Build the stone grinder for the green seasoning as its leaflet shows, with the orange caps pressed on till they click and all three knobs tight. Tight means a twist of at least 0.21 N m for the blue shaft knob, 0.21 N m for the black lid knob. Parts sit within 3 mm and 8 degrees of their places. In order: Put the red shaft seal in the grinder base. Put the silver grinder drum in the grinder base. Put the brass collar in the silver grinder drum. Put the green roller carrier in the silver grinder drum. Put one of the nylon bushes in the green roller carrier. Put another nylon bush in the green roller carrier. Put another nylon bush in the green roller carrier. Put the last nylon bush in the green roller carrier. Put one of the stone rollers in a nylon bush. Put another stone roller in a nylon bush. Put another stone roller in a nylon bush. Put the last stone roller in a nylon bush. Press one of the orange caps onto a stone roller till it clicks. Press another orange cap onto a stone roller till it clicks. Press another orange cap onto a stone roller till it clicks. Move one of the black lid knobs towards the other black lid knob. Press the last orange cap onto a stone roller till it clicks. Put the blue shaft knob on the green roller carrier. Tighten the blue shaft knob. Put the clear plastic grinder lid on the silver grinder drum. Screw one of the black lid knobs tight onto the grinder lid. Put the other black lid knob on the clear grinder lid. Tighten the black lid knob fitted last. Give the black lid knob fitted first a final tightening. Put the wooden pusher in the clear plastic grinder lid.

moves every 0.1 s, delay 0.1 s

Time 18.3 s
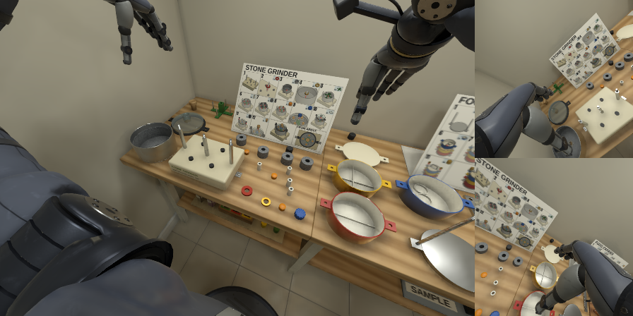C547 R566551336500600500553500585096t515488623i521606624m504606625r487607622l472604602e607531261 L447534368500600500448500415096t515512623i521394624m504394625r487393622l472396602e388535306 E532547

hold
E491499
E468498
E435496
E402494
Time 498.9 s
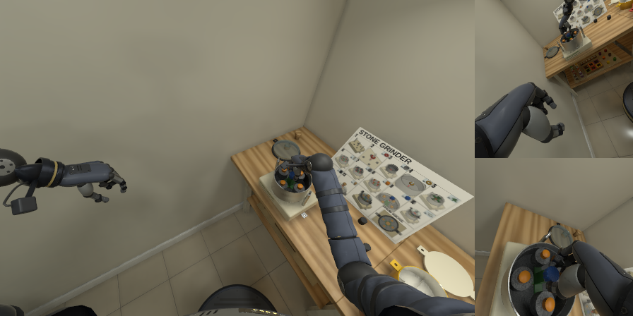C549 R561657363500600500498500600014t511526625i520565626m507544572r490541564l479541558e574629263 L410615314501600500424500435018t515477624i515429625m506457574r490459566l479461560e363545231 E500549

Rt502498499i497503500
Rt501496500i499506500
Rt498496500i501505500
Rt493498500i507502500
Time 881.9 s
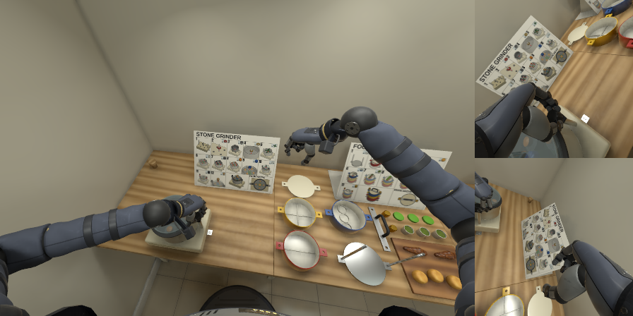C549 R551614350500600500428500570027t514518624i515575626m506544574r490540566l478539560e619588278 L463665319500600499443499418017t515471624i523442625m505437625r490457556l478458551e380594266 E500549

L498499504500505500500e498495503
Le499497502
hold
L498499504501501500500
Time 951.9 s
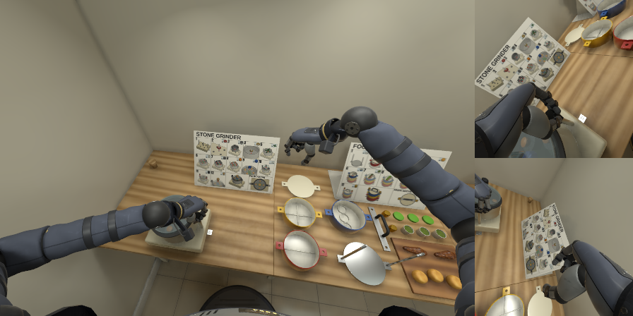C549 R551614350500600500428500570027t514518624i515575626m506544574r490540566l478539560e619588278 L464665318500600498441499419008t516463622i522447622m508433624r490457556l478458551e379595265 E500549

L496499507501506500500
L496499507501507501500
L496499507500507501500
L496498507500505500500m498517493
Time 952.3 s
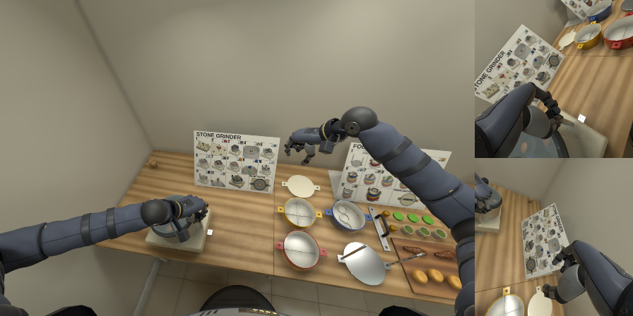C549 R551614350500600500428500570027t514518624i515575626m506544574r490540566l478539560e619588279 L464665318500600499433499426008t517463622i522446622m508433624r490457556l478458551e379593267 E500549

Lt493475487
hold
Lm499517492
Lt492475487
hold
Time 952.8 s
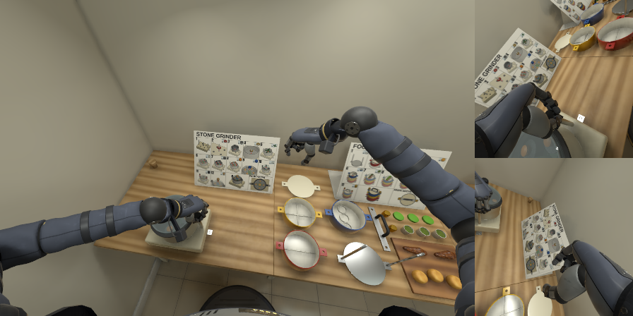C549 R551614350500600500428500570027t514518624i515575626m506544574r490540566l478539560e619588278 L464665318501600498430499429007t517462622i523446622m507434624r490457556l478458551e379591267 E500549

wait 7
Lt491476487i501500500
hold
L499501501500500500500t493476488i499506497m499515493
hold
Lt495474487i499508497m498519492
Lt497475488i499505499
Lm498519493
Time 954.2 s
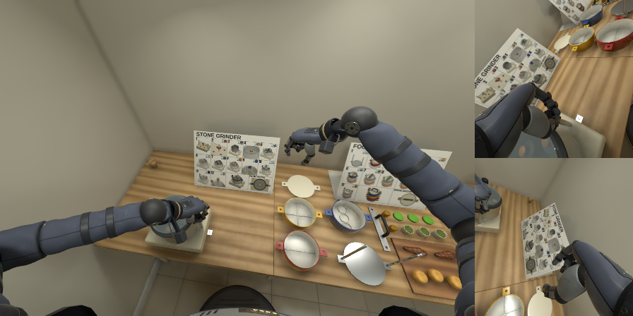C549 R551614350500600500428500570027t514518624i515575626m506544574r490540566l478539560e619588278 L464666317501600498430499429002t513460621i522451620m507434623r490457556l478458551e379592267 E500549

Lt498475488m499520492
L496500506t499474487i500504498m499520491
Lt499484494i500503499m498512496
Lt500497499i500501500m499501500
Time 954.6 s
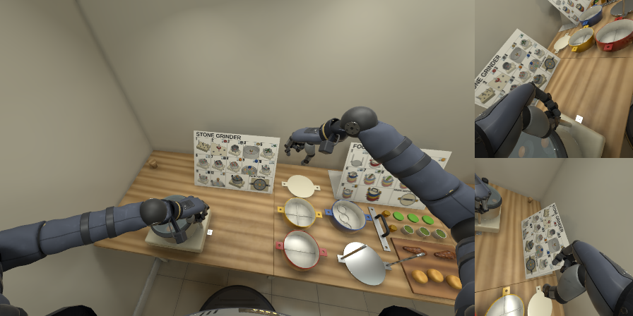C549 R551614350500600500428500570027t514518624i515575626m506544574r490540566l478539560e619588278 L464666317501600498429499429001t512460622i522453620m509436624r490457556l478458551e379592267 E500549

Lt500501500i500498500m499498500
Lt499502499i500497500m499497499
Lt499502499i500496500m499496499
Lt498508500i500490502m499494500r500501501l500501501
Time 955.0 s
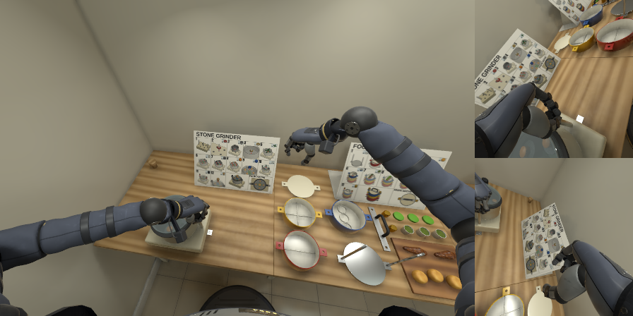C549 R551614350500600500428500570027t514518624i515575626m506544574r490540566l478539560e619588278 L464665317501600498429499429007t515464623i522451620m507433624r490457556l478458551e379592267 E500549

Lt498516501i501482504m500488501r500501502
Lt498519502i501481504m500492502r500502506l501502505
Lt500512501i501487502m500498501r500501504l501501504
Lt501503501i501493501m500503501r500501506l501502504
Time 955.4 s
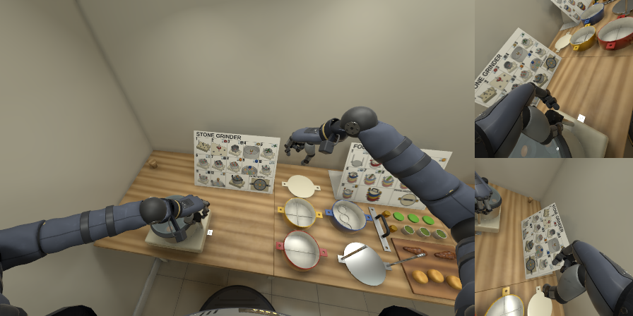C549 R551615350500600500428500570027t514518624i515575626m506544574r490540566l478539560e620588278 L464665318501600498430499429036t513479623i522434624m507422625r490458558l478460553e379591266 E500549

Lt501498500r500501505l500500504
Lt501498500i501498500m500502500
Ll500500502
Li500499500r500500501l500500501
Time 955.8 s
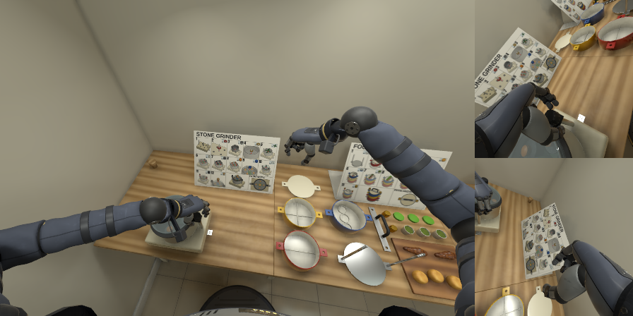C549 R551614350500600500428500570027t514518624i515575626m506544574r490540566l478539560e620588278 L464665318501600498430499429040t514481624i524426625m507425626r490460565l479461559e379591267 E500549

L500500501500497501500
L498499504501489501500
L498498505501483500500
L498498503500481500500
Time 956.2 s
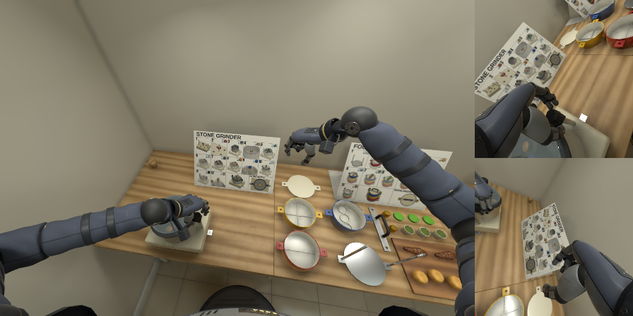C549 R551615350500600500428500570027t514518624i515575626m506544574r490540566l478539560e620588278 L463665319500600499438499422041t515481624i524426625m507426625r490460566l479461559e379593265 E500549

L499499501500481500500
L500500501501481501500
L500500501500481501500
L500500500500480500500
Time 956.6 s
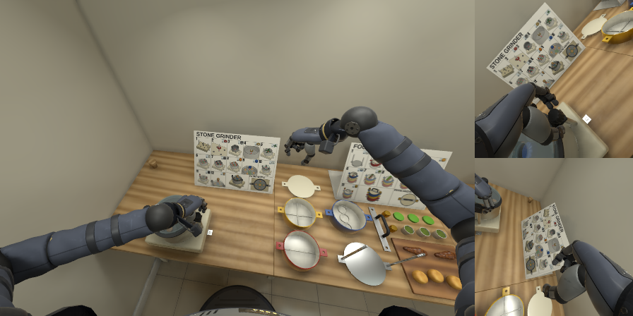C549 R551614350500600500428500570027t514518624i515575626m506544574r490540566l478539560e620588278 L463665319500600499463499407041t515481624i524426625m507426625r490460566l479461559e382599262 E500549

L500500500500481500500
L500500500500481500500e512514500
L500500500500484501500
L500500500500491501500
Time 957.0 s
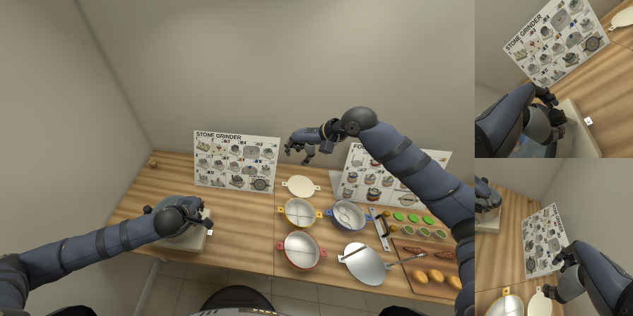C549 R551614350500600500428500570027t514518624i515575626m506544574r490540566l478539560e620588278 L463665319501600499491499400041t515481624i524426625m507426625r490460566l479461559e386605261 E500549

hold
hold
L500500500t500498500i500502500m500503500
Lt500496500i500505500m500505500
Lt500496500m500505500
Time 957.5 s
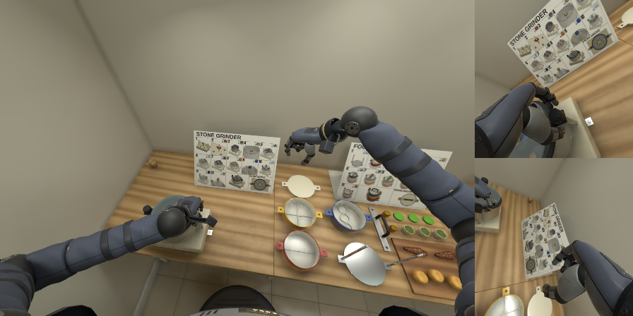C549 R551614350500600500428500570027t514518624i515575626m506544574r490540566l478539560e620588278 L463665319500600499496499400040t515481624i523426625m507426625r490460566l479461559e388607261 E500549

Lt500496500i500504500m500505500
Lt500497500i500504500m500505500
Lt500497500i500504500m500505500
Lt500497500i500505500m500505500
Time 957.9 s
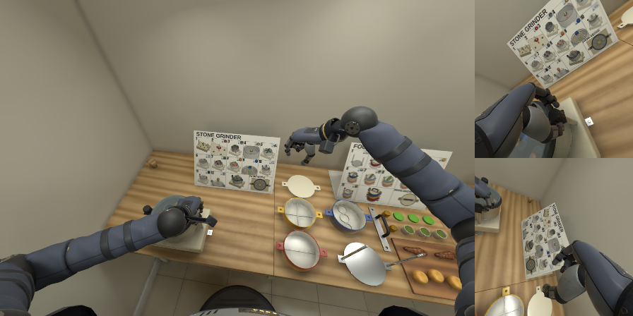C549 R551614350500600500428500570027t514518624i515575626m506544574r490540566l478539560e620588278 L463665319500600499496499400028t515476624i524433625m507434625r490460566l479461559e388607261 E500549

Lt500496500i500505500m500501499
Lt500496500i500505500m500500499
Lt500501500i500502500
Lt501491498i499504499m499507498r500500499l500500499
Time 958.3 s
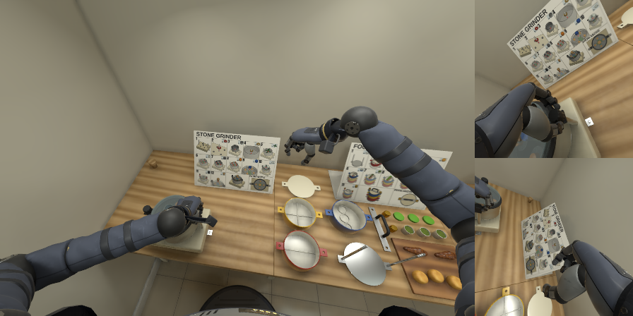C549 R551614350500600500428500570027t514518624i515575626m506544574r490540566l478539560e620588278 L463665319500600499496499400023t515474624i524437626m507434625r490460566l479461559e388607261 E500549

Lt502478493i498510496m499513495r500500497l500500497
Lt504467487i498516494m499518493l501500497
Lm499516493r500500497
Li498516494m499517493r500500497l501499498
Ll500500498
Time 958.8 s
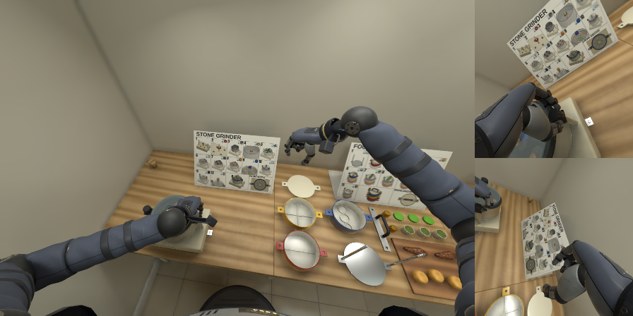C549 R551614350500600500428500570027t514518624i515575626m506544574r490540566l478539560e620588278 L463665319500600499496499400019t515471624i525438625m506437625r490460562l479461556e388607261 E500549

Lr500500497l500500498
Lt503469487r500500497l500500498
hold
Lr500499498l500499498
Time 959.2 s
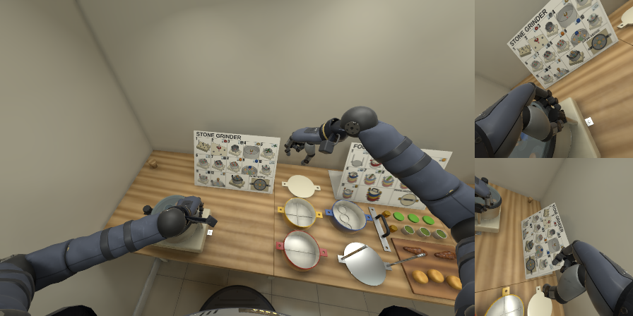C549 R551614350500600500428500570027t514518624i515575626m506544574r490540566l478539560e620588278 L463665319500600499496499400018t515471624i525439625m505437625r491460559l479460554e388607261 E500549

hold
hold
L500500500500502500500r499499499l500499499
L500500500500504500500
L500500500500505500500
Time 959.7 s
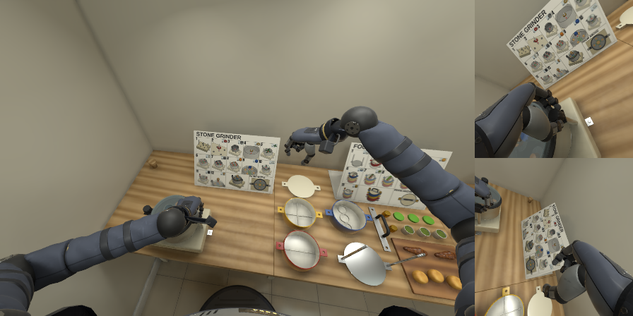C549 R551614350500600500428500570027t514518624i515575626m506544574r490540566l478539560e620588278 L463665319500600499493499400018t516471624i525439625m505437625r490459557l478459551e388607261 E500549

L500500500500505500500t502469488i496516494r500499499
L500500500500505500500
L499500500500504500500
L499500500500504500500
